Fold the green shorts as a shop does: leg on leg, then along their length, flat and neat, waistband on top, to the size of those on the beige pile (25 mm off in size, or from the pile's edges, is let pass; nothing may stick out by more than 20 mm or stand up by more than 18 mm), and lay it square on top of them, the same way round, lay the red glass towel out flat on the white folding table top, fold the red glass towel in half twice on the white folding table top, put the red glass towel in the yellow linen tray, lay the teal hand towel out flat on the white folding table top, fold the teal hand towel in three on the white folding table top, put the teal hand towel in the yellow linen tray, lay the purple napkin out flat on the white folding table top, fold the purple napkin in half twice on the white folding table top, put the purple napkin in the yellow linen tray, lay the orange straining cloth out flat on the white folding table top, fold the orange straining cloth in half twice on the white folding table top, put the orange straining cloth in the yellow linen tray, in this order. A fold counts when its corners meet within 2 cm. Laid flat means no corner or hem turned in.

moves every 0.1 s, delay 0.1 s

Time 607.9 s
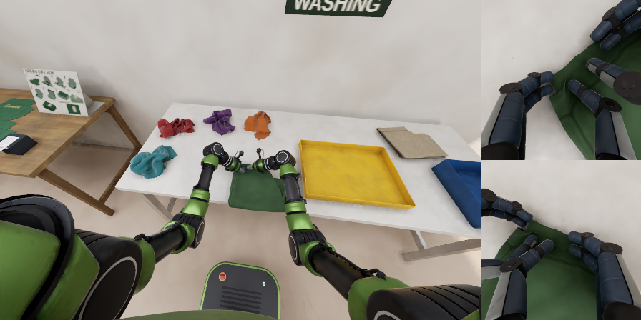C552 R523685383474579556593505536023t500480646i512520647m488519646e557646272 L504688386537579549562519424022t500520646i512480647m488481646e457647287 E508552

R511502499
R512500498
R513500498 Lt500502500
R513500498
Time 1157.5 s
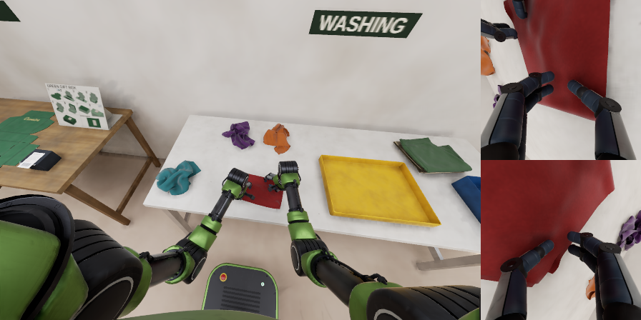C552 R538711368463581546450441563021t500480646i512518647m488518647e553655267 L505711358533581549455559433020t500519645i512482647m488482647e454659266 E508552

R501500480500506500500 L498500511500507500500
R500500480500506500500 L499500510500507500500
R499500481500506500500 L500500510500507500500
R498500481500507500500 L501500510500507500500t500502501
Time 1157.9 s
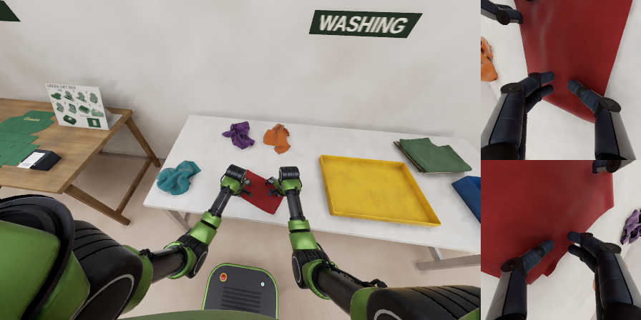C552 R539711362467581549455441567021t500481646i512518647m488518647e553657260 L504711362538581545449559437020t500519645i512482647m488482647e455658270 E508552

R497500481500507500500 L502500510500507500500
R496500480500507500500 L503500510501507500500
R495500480499506500500 L504500510501507500500
R494500481500506500500 L505500509500507500500
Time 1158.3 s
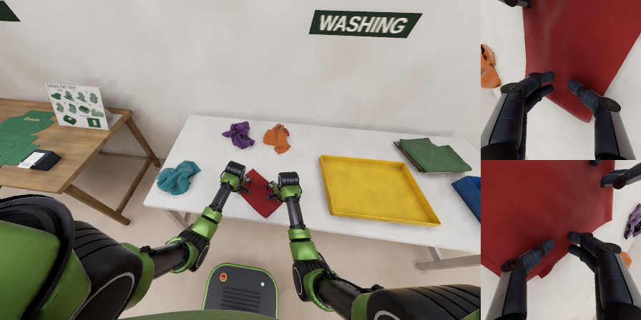C552 R539711355472581552461441571020t500481645i512518647m488518647e553659253 L505711366541581542444559442020t500519646i512482647m488482647e456657273 E508552

R493500482500506500500 L507500509500507500500
R492500483500507500500 L508500508500507500500
R491500483500507500500 L509500507501507500500
R491500483500507500500 L510500507500507500500t500503501
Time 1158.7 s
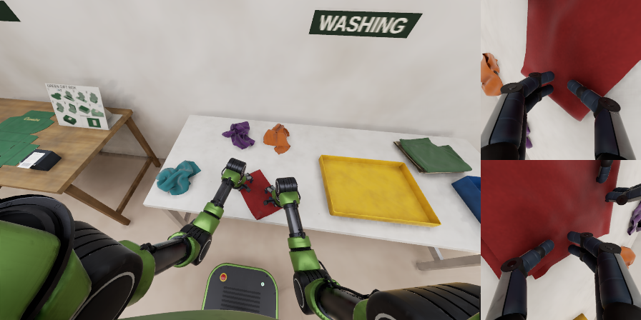C552 R537711349476581554467441574020t500481645i512518647m488518647e553660246 L507711369545581538439559447020t500519646i512482647m488482647e458655278 E508552

R490500483500506500500 L510500506500507500500
R489500484500507500500 L511500506500508500500
R487500485500507501500 L512500505501508500500
R487499486500507501500 L513500504501507500500
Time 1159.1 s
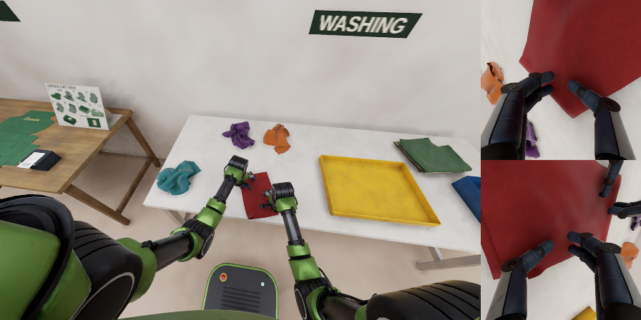C552 R533711344481581556473441576020t500481645i512518647m488518647e553661241 L511711371548581534434559453020t500519646i512482647m488482647e460653282 E508552

R489499488500505500500 L512500502500506500500
R491499491500504500500 L509500501500505500500
hold
Lt500503500
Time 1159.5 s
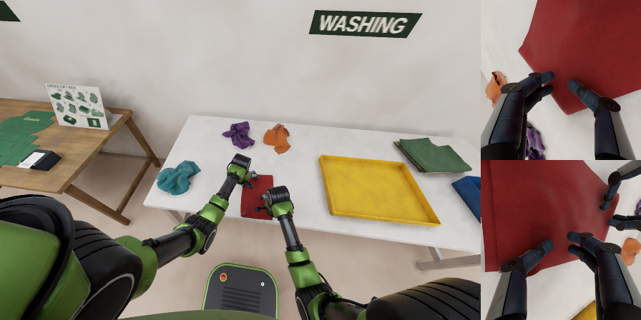C552 R530711340485581557478441578021t500480646i512518647m488518647e554661238 L515711373550581530431559458020t500519646i512482647m488482647e462652285 E508552

L501500499
hold
Rt500499500
hold
R499496498 L499495497500499500500t500502501
R499492496500501501500i500501500m500501500 L497490494500497499500t500503501i500499500
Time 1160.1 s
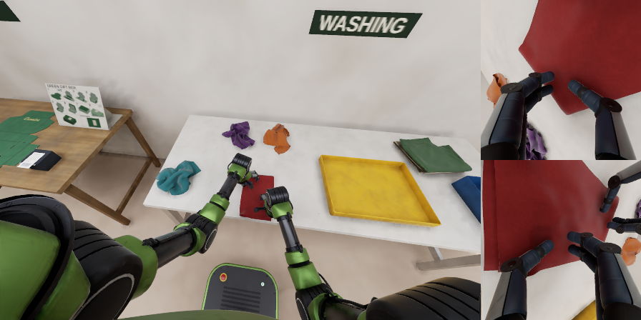C552 R529711339485581557479441578021t500480645i512518647m488518647e554661237 L515711373551581530430559459021t500520645i512482647m488482647e462652285 E508552

R499489492501501503500 L494487488499493497500t500502501
R500488490502502505500t500499500i500502500m500502500 L490486483499490494500t500501500i500498500m500498500
R501490488503502507500 L488487477498487490500t500499499
R502492488503503509500t500498500i500502500m500502500 L487489474497486488500t500500499i500498500m500497500
